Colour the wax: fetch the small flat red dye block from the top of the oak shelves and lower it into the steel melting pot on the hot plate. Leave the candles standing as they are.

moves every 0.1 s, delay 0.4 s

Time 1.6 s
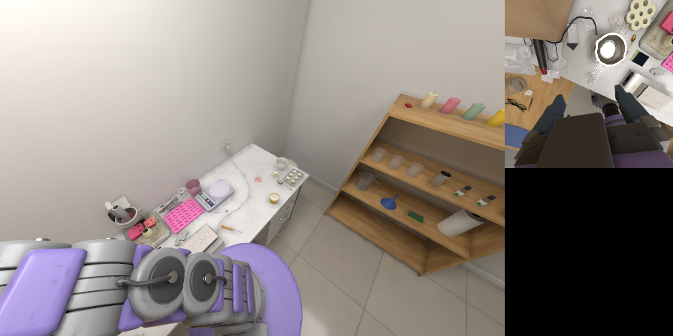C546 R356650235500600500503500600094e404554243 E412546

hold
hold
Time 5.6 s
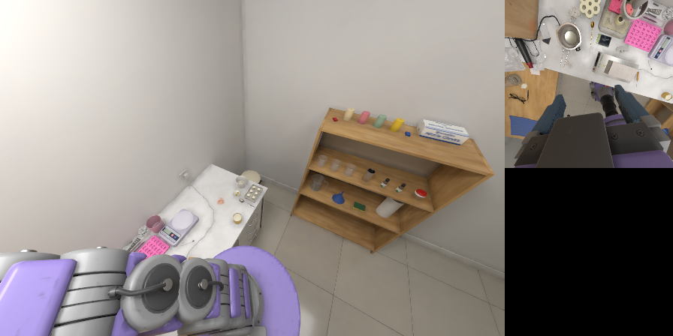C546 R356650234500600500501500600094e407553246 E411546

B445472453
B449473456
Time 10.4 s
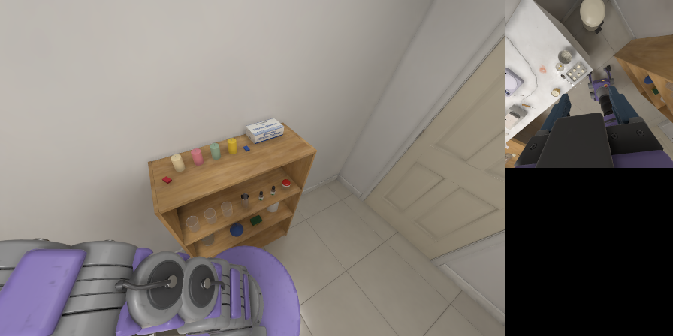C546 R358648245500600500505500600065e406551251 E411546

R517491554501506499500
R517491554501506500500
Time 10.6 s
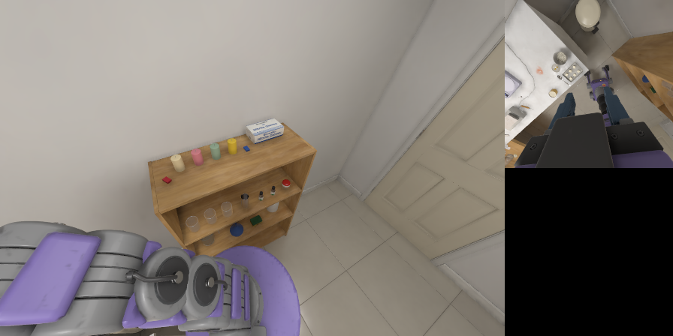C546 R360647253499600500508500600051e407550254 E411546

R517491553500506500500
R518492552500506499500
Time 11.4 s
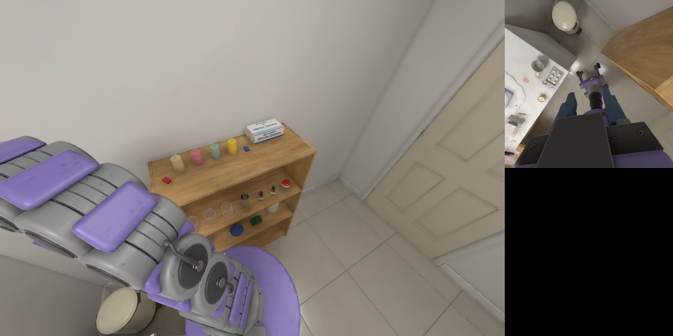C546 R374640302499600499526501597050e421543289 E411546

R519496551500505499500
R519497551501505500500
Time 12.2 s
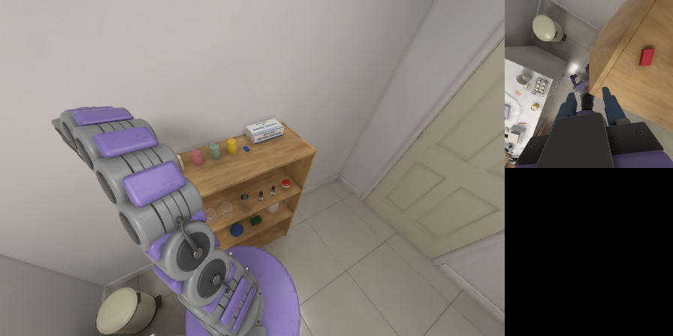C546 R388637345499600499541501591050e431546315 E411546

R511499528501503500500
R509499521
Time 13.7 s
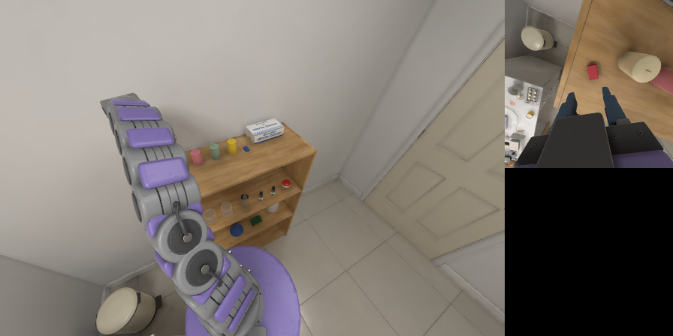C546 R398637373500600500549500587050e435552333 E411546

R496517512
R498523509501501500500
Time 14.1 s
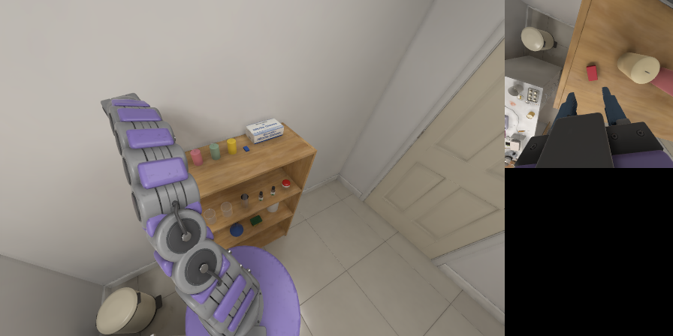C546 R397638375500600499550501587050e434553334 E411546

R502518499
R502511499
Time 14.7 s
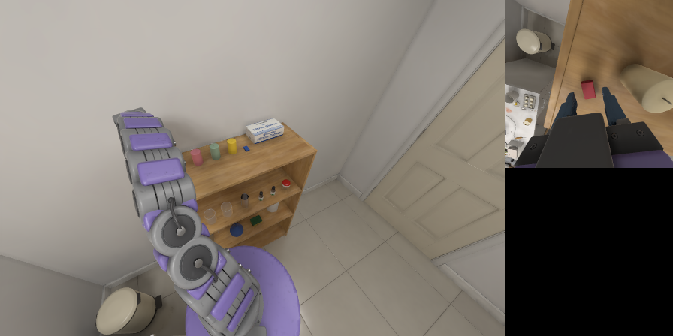C546 R396652379500600500551500586050e430563338 E411546

R502504498
R502510498
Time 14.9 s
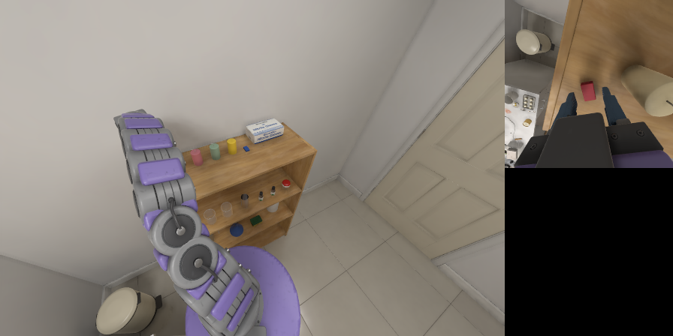C546 R396653379500600500551500586050e430563339 E411546

R501510498
R501507498
hold
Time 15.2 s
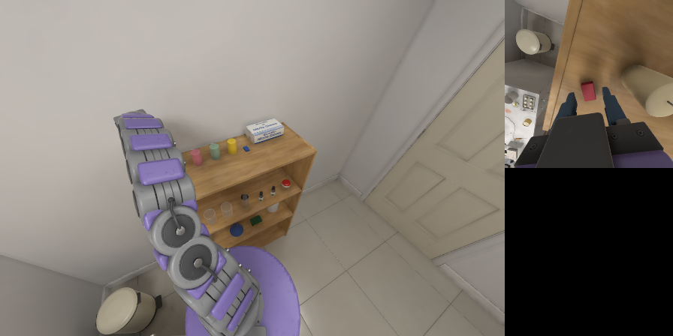C546 R396654379500600500551500586050e430564339 E411546

R501500499
hold
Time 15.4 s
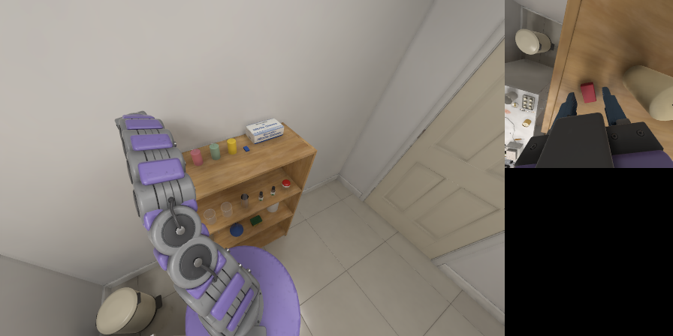C546 R396657379500600500551500586050e429565339 E411546

R501498499
hold
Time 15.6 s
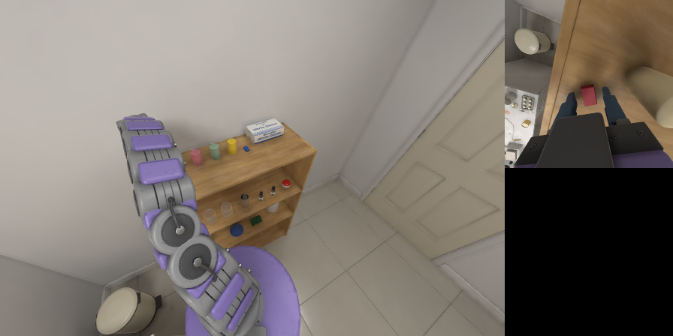C546 R396658378500600500551500586050e429566340 E411546

hold
hold
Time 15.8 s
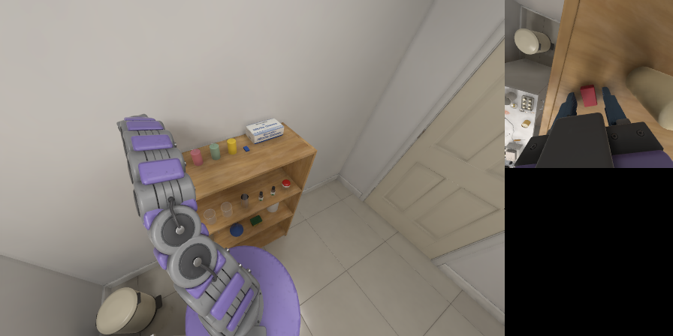C546 R396658378500600500551500586050e429566340 E411546

hold
R502498499
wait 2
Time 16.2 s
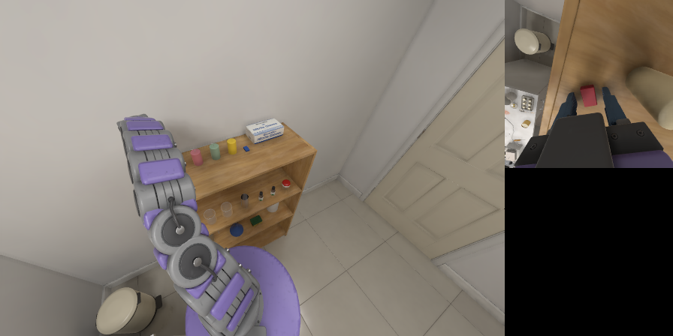C546 R396658379500600500551500586050e429566340 E411546

hold
R501499499500500500460
R501499499500500500460
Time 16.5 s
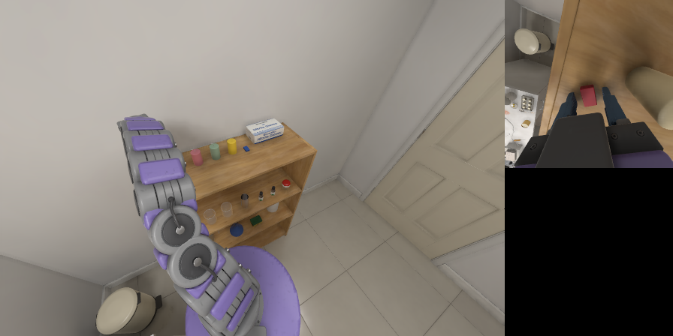C546 R396658379500600500551500586050e429566340 E411546

R501498498500500500460
R501498498500500500460
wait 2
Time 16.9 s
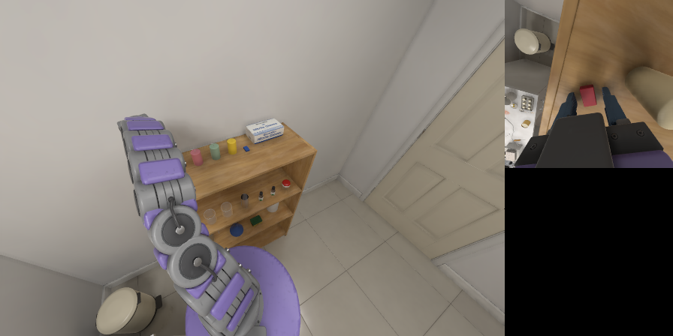C546 R396658379500600500551500586049e429566340 E411546

hold
hold
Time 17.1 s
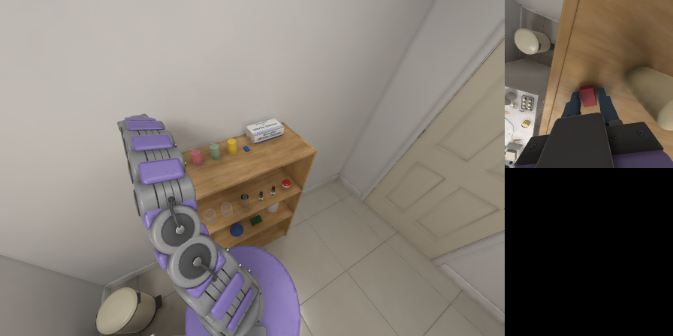C546 R396658379500600500551500586031e429566340 E411546

R502494498
R503486497
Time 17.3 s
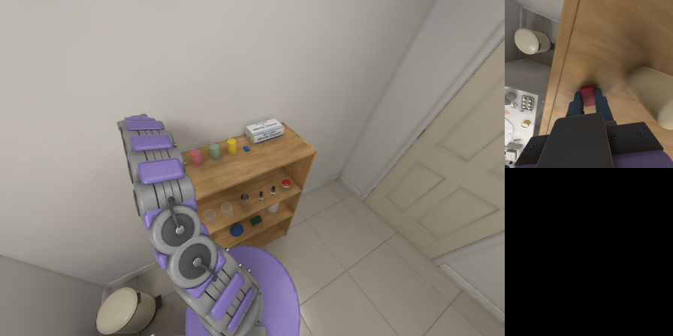C546 R396658379500600500551500586024e429566340 E411546

R506479494
R511474488
R518474479
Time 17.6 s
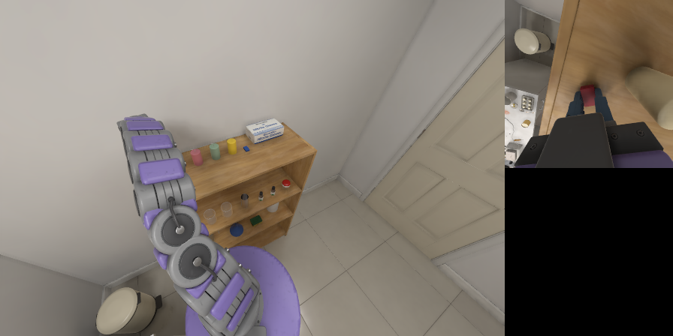C546 R396658379500600500551500586024e429566340 E411546

R525477471499500500500
R530482465
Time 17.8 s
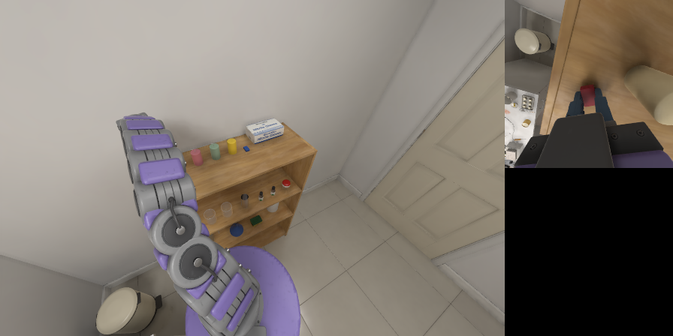C546 R396655378500600500551500586024e431563338 E411546

R531487463
R530491465
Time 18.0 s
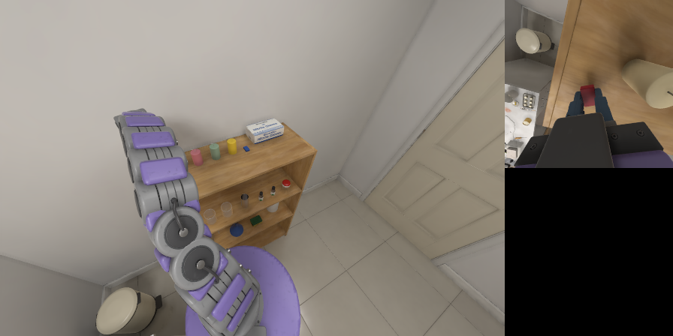C546 R399649375500600501551500586024e436557335 E411546

R527495469
R522498474
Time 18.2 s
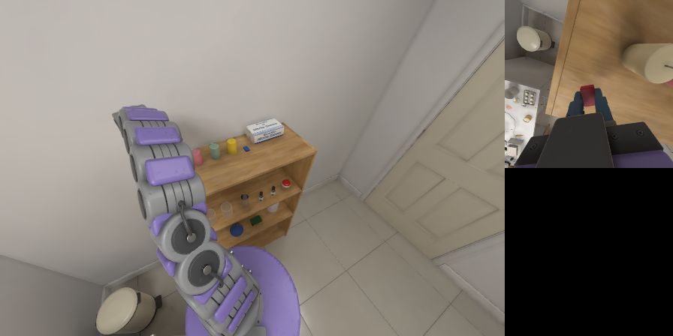C546 R405645368500600501551500586024e443551330 E411546

R517498480
R512499486
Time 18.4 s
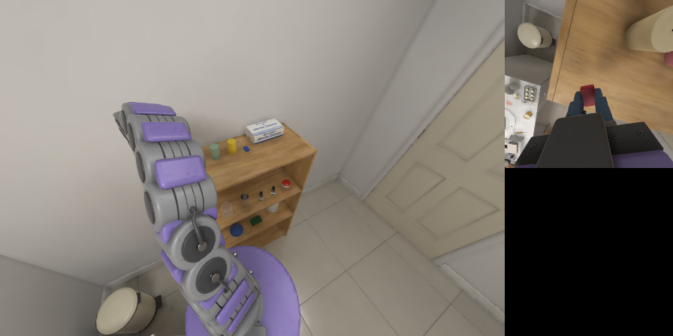C546 R411644361500600501551500586024e449547326 E411546

hold
hold
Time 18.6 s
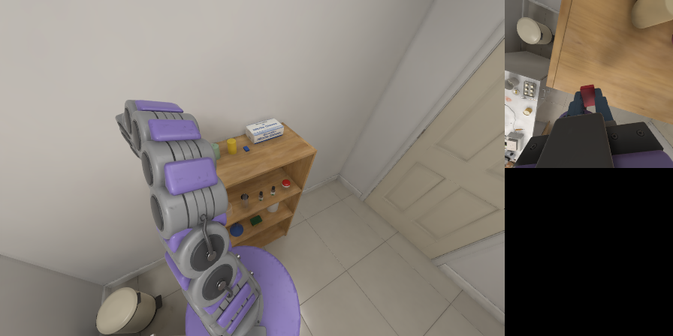C546 R415643356500600501551500586024e452546324 E411546

R501499499
hold
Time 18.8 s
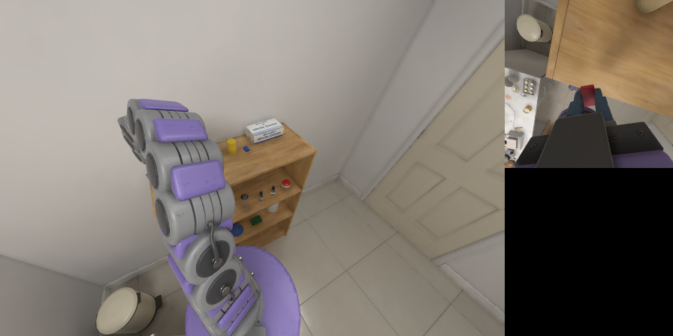C546 R419643352500600500551500586024e455544322 E411546

hold
hold
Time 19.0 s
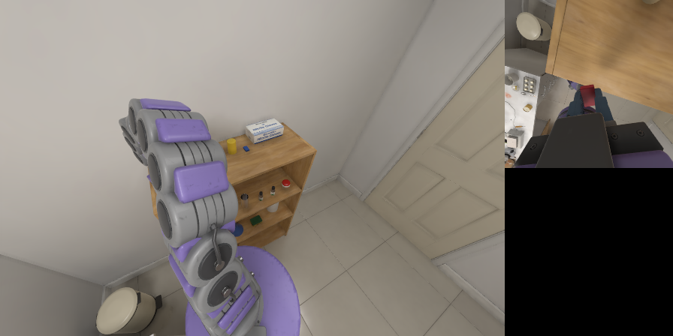C546 R420643351500600500551500586024e456544321 E411546

B499505506
B497514516
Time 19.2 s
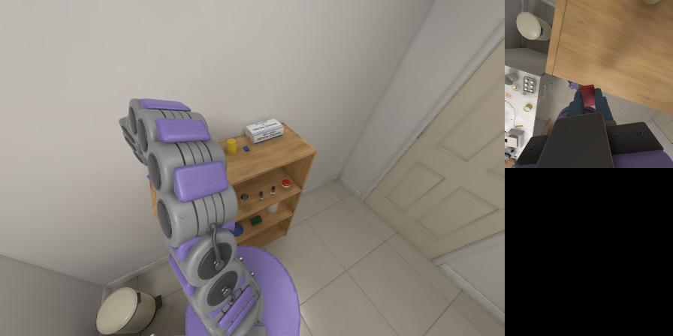C546 R420643351500600500551500586024e456544321 E411546

B495525528
B492535538
B490544548
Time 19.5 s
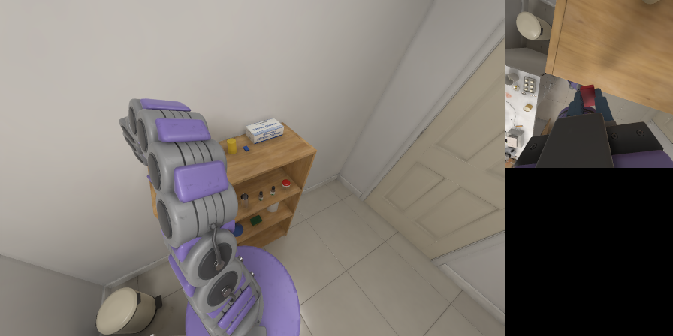C546 R420643351500600500551500586024e456544321 E411546

B488551557
B486555563
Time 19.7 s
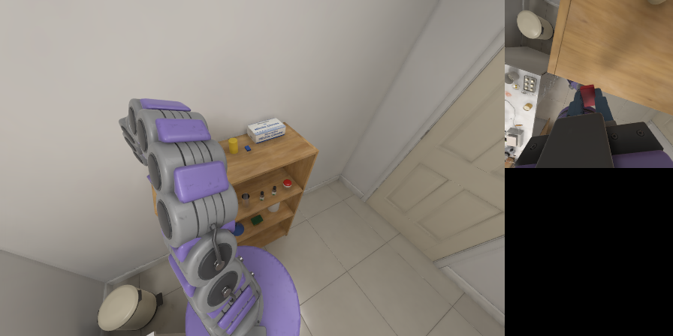C547 R420644349500600499551501586024e456544314 E411546

B484559568
B483563572
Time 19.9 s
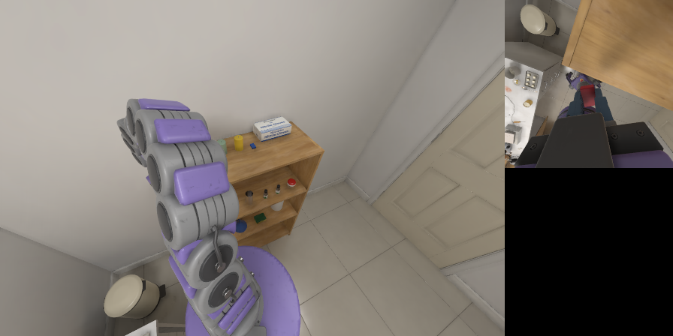C547 R420644347500600499551501586024e456543310 E411546

B483564573
B483564573
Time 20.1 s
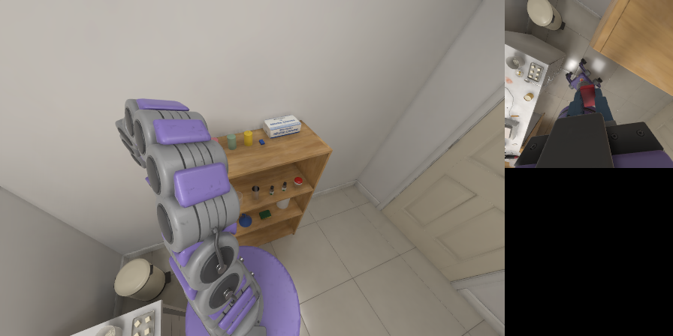C547 R420643347500600500551500586024e456543312 E411546

B484562571
B485558567
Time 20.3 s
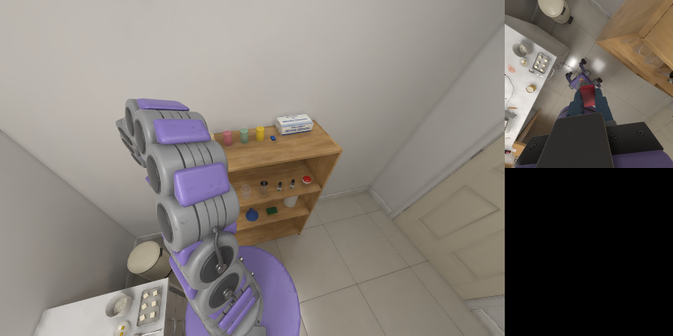C547 R420643348500600500551500586024e455544313 E411546

B486553560
B488547553
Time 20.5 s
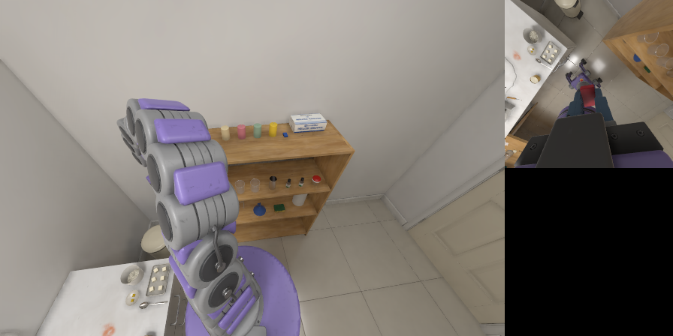C546 R420643349500600500551500586024e455544315 E411546

B491539544
B493531535
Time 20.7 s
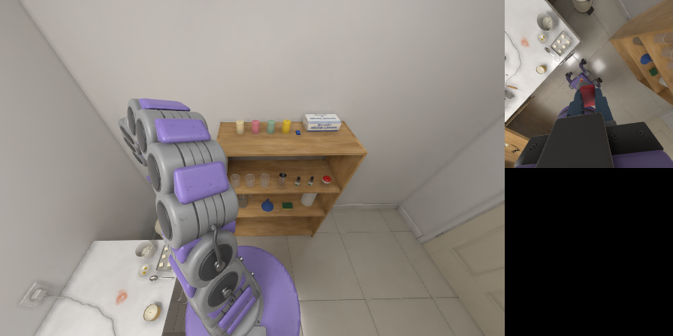C546 R420643350500600500551500586024e455544318 E411546

B496521523
B498510512
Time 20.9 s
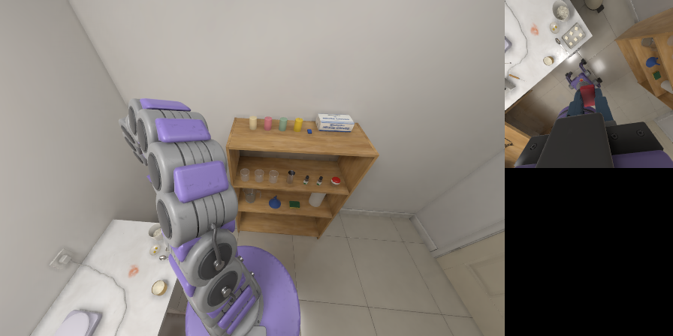C546 R420643351500600500551500586024e455544320 E411546

B501504506
B507504509
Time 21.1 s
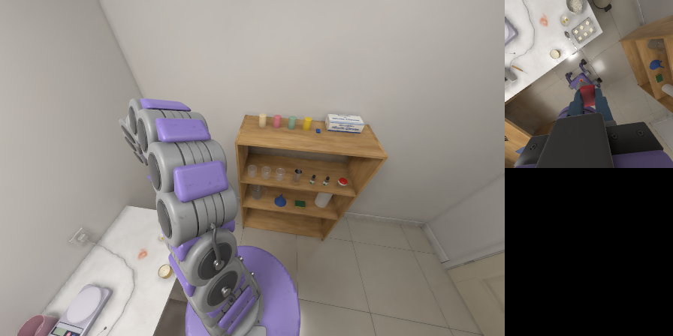C546 R420643352500600500551500586024e455544323 E411546

B515508518
B522514528
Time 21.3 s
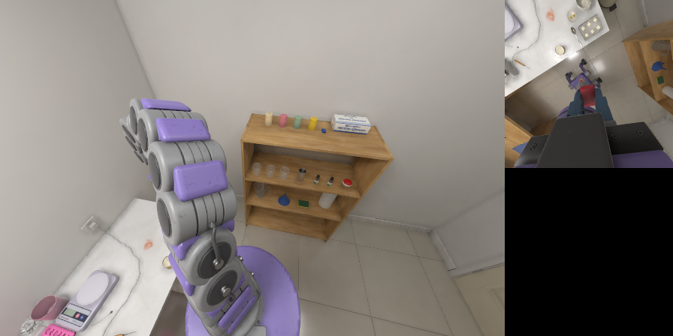C546 R420642353500600500551500586024e456545326 E411546

B528519536
B535523545
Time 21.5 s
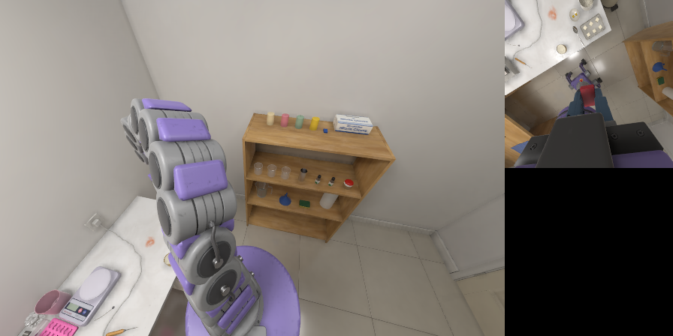C546 R420643353500600500551500586024e454545324 E411546

B540527552
B545530559
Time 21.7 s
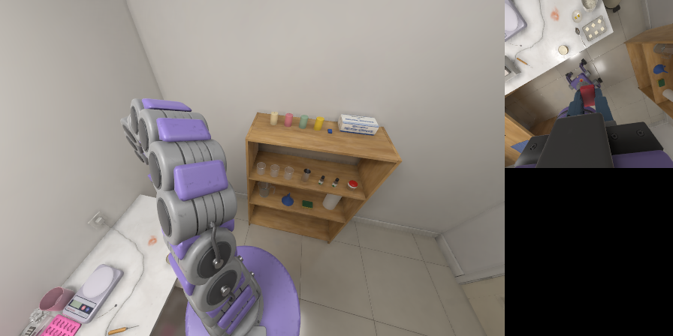C546 R419643351500600499551501586024e455545321 E411546

B549532565
B552534570
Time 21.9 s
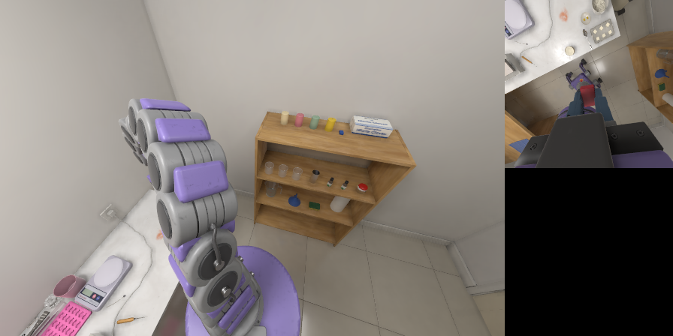C547 R420644349500600499551501586024e455544318 E411546

B555537574
B556538575
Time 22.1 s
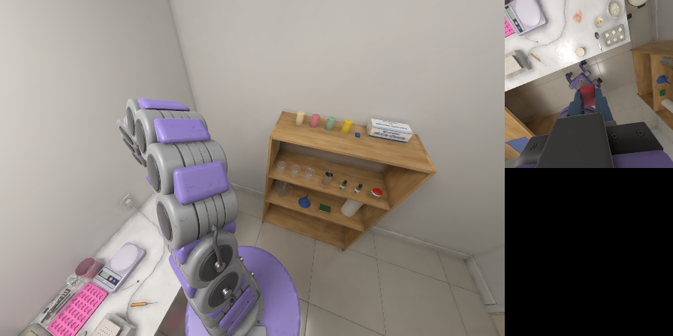C547 R420643348500600500551500586024e451544315 E411546

B557539576
B558540577
